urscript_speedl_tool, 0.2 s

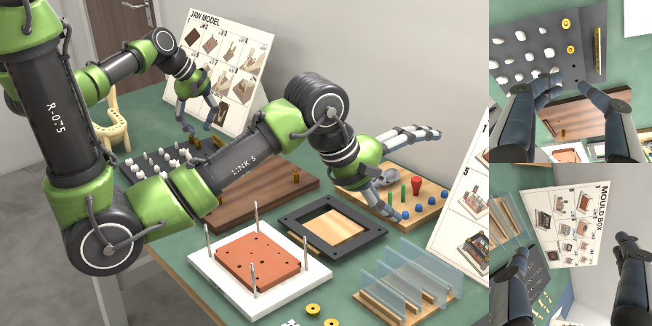R 216 548 883, 81 48 34, 41 -87 27, 126, tips 0 -75 146, 12 74 147, -12 74 147. L -185 703 1449, 0 100 -1, 97 0 22, 21, tips 0 19 145, 12 -18 147, -12 -19 146. Base. Camera 809, -5 49 87, 100 10 0

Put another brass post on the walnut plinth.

speedl(in_tool([0.000, 0.000, 0.000, 0.00, 0.00, 0.00]), a=5) # right
rq_move(0) # right
set_thumb([0.000, 0.000, 0.000]) # right
set_index([0.000, 0.000, 0.000]) # right
set_middle([0.000, 0.000, 0.000]) # right
speedl(in_tool([0.104, -0.004, 0.057, -0.01, 0.00, -0.05]), a=5) # left
rq_move(212) # left
set_thumb([0.000, 0.000, 0.000]) # left
set_index([0.000, 0.000, 0.000]) # left
set_middle([0.000, 0.000, 0.000]) # left
set_base([0.000, 0.000, 0.00])
